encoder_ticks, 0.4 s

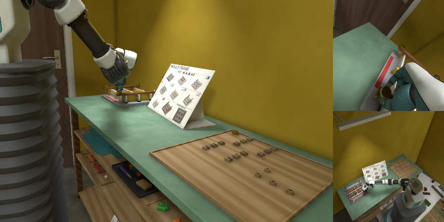R joints 17 35 87 50 -71 -25, 510 -405 877, -1 1 -100, 92 39 -1, 10, tips 14 29 124, 15 64 125, 6 44 70, -10 40 62, -21 40 56. Torso joints 395. Base. Camera -813 -345 1126, 93 -25 -27, -25 -97 5
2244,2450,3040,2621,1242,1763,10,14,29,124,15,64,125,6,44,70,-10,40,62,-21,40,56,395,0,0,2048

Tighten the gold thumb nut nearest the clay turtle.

2209,2302,3105,2122,1219,2349,0,19,58,113,21,35,112,6,44,65,-10,41,58,-21,40,54,395,0,0,2048
